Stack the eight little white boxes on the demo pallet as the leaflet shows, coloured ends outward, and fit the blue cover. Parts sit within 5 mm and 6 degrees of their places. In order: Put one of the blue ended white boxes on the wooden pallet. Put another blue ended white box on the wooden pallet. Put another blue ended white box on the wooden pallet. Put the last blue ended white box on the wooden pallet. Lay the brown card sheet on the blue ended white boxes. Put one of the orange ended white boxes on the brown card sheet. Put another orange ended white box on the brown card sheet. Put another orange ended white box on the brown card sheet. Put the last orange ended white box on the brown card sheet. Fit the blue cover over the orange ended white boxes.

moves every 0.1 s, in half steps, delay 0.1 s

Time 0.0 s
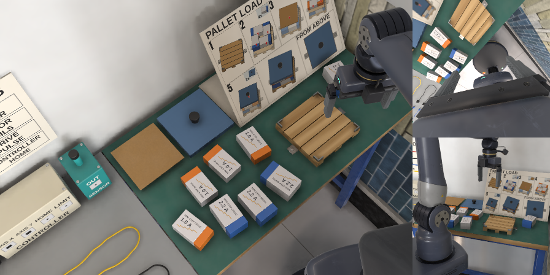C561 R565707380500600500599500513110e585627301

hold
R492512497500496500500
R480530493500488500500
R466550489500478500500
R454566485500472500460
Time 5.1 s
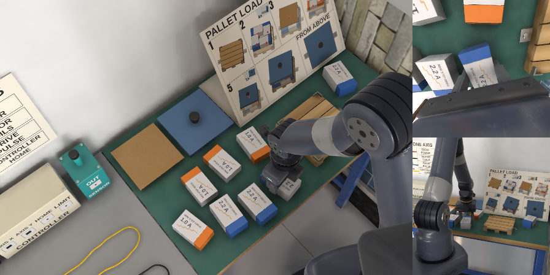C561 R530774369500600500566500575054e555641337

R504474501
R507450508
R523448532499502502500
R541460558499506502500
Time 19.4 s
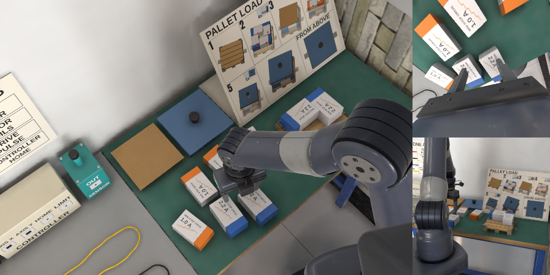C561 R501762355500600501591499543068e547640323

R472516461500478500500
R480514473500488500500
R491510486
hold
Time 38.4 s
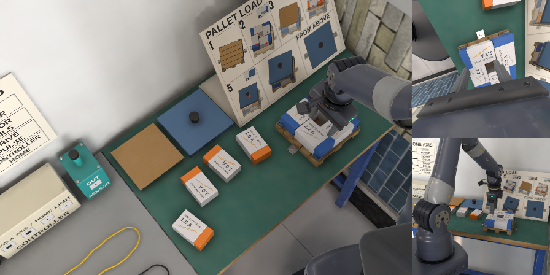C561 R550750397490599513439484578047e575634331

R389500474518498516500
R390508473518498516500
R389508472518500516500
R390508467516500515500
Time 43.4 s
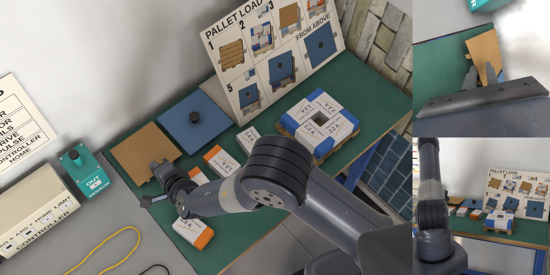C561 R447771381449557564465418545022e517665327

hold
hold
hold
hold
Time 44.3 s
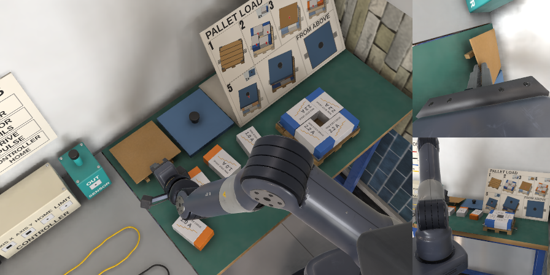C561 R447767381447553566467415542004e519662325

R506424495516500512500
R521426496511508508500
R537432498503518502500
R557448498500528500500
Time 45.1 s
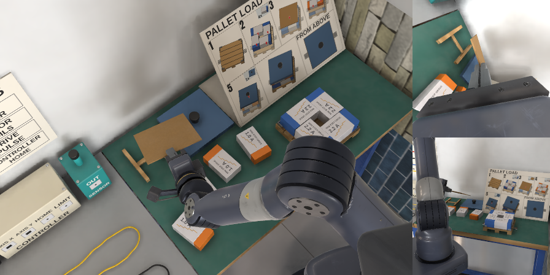C561 R464745379464544582482410540002e530649317

R586480509500538500500
R586482515500540500500
R585484516501540498500
R586488519501540498500
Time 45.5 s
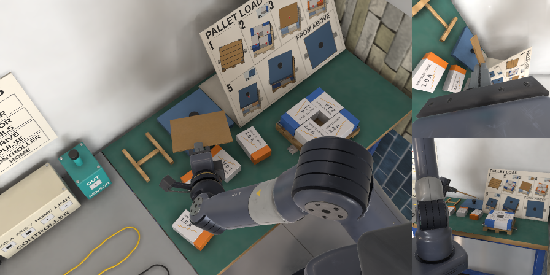C561 R481740381489544589495410544002e534645314

R587492520502540501500
R586496522502538501500
R586498525500538500500
R584498528500540500500
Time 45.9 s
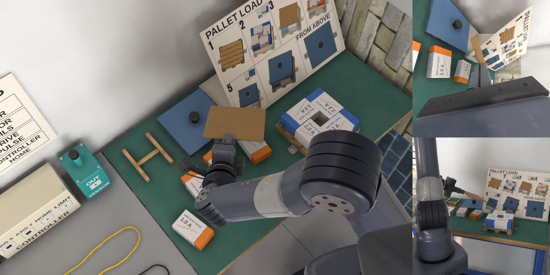C561 R502739386517544588509410543002e537643317

R580498530500540500500
R577500530500538500500
R579500532500538500500
R577500530500538500500
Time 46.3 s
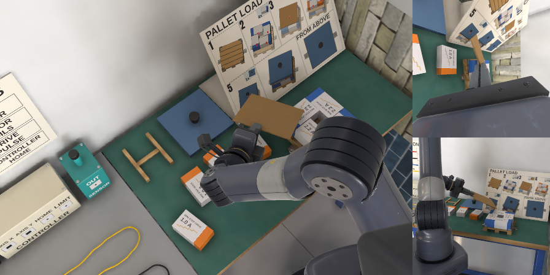C561 R519739392542544579521410539002e539644324

R577500530500538500500
R577504528501538498500
R575510526501536498500
R562514521500528500500
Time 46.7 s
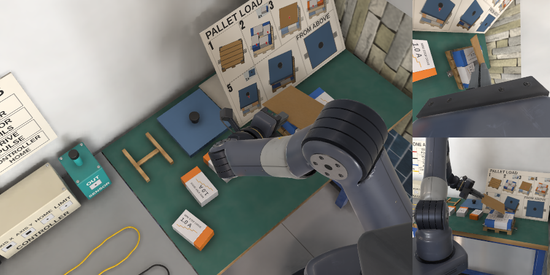C561 R536739399563544564531410531002e540647332

R548516516500518500500
R528512506500508500500
R512508501
R506504499
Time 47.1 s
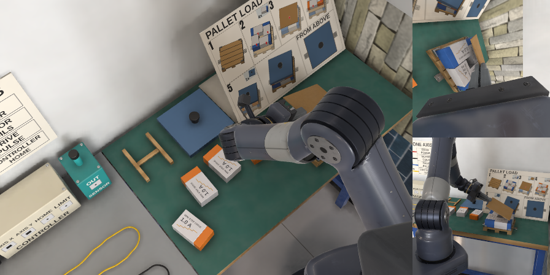C561 R544743402570544556534410527002e541649336

hold
hold
R501498498
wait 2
R502508497
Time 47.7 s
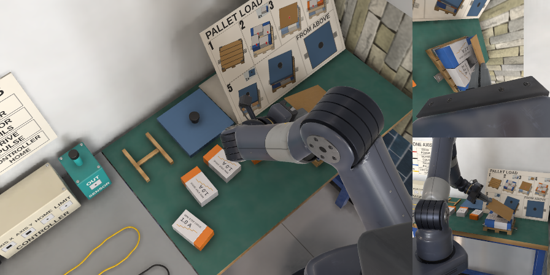C561 R544743402570544556534410528002e541649337

R502516494502500501500
R502514494
R502508497500500500514
R503504500500500500512
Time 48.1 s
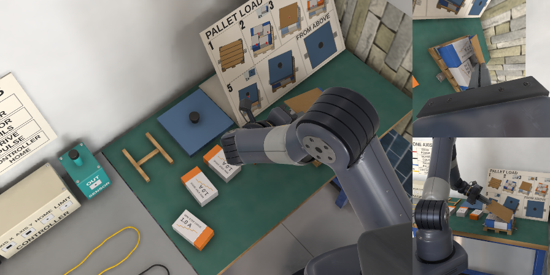C561 R544746401570544557534410527004e539650337

R503502500
hold
hold
R503502500
R500508500
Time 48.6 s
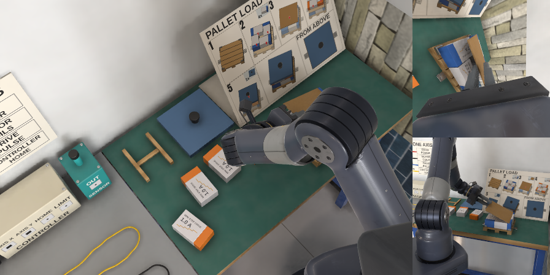C561 R544746401570544557534410527014e539651338

R497522498
R493534492
R494540491
R496540492
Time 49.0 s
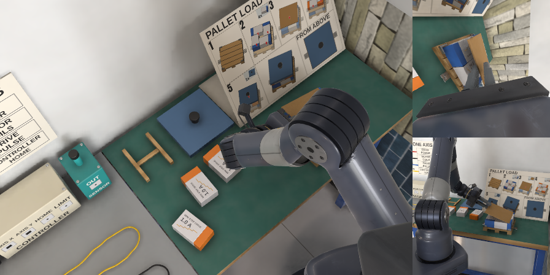C561 R543752400570543557534410527014e535655340

R498538496
R500532497
R501526496
R499520494
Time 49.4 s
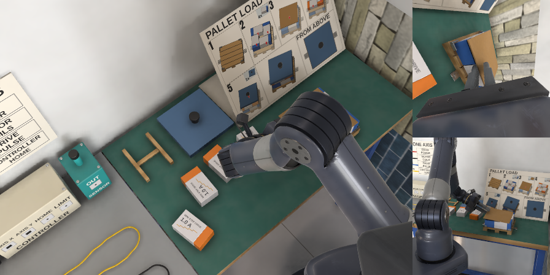C561 R542760399570543557534410527014e531660342

R493508490
R486498485
R488488486
R496484495
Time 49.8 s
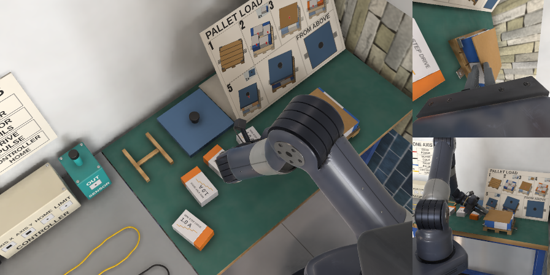C561 R540762397570544557534410527014e529660340

R511488506
R520494513
R519496512
R513498510
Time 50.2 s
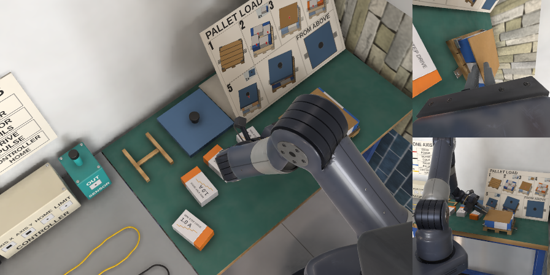C561 R542760399570544557534410527014e532659341

hold
hold
R503498500
hold
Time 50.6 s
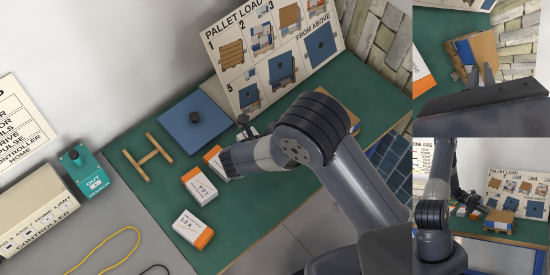C561 R543760400570544557534410527014e532659342

hold
hold
hold
R492490491496500505500
R481482486493502510500
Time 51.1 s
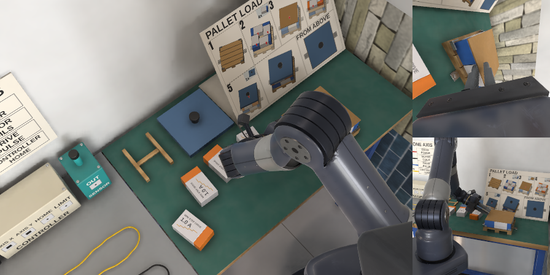C561 R542759399569545556535411528014e533658341

R478486489487502518500
R479498494480504527540
R476504499477506530540
R472506501477504530540
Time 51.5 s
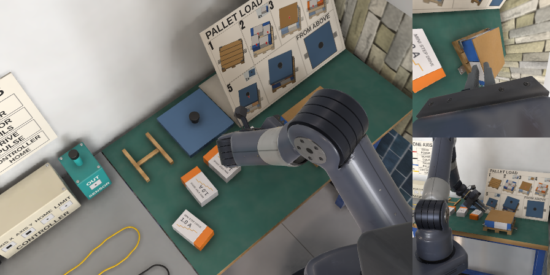C561 R537758398561564547551423538023e538652338

R473508500477504530540
R472508497477504530536
R471510496477504530500
R470510497478504533500
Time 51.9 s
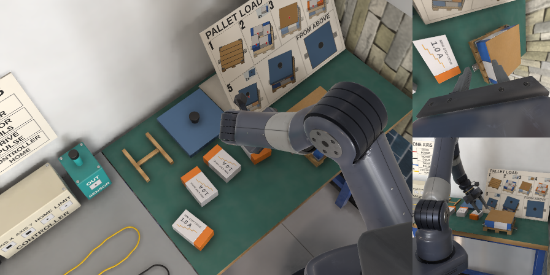C561 R531760397548581534566441547054e542649339

R471510498479506532500
R470510500479506532500
R470508500478504533500
R471508498479504534500
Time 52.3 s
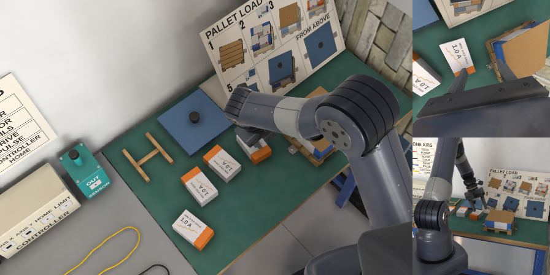C561 R523762397525595516580470552068e548647342

R470508497480504533500
R470510497482504531500
R474512498485504524500
R478514499490502517500
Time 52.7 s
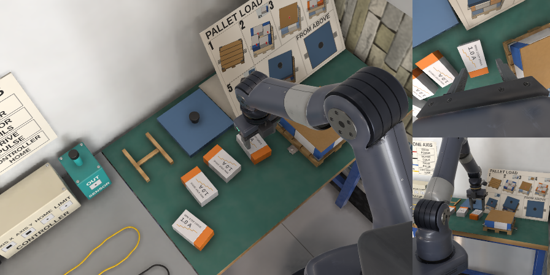C561 R516765397504600503586495552068e551649345

R484514498
R494510498
hold
R501500498
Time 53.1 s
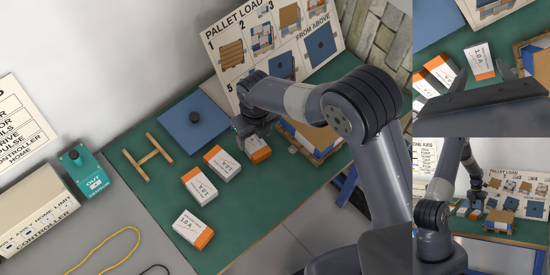C561 R514767397500600501586500552068e550650347

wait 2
R503518500
R502536501
R500540500
R500530500
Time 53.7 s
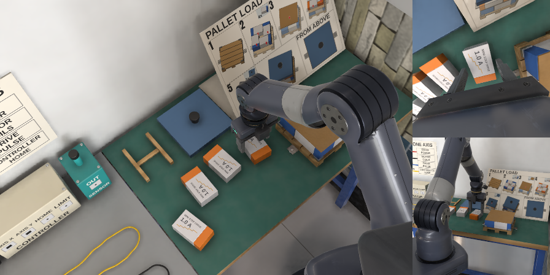C561 R514772397500600500586500552068e548653350

R503514500
R503504500
hold
R501498498499502502479
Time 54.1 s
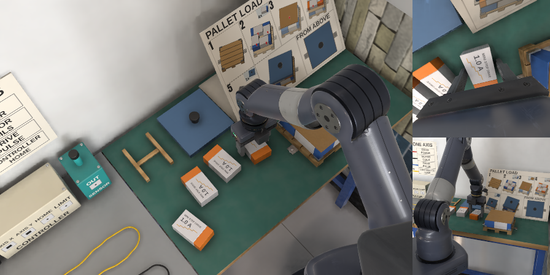C561 R514776397500600500586500552068e547654351

hold
R503498500500500500500
hold
hold
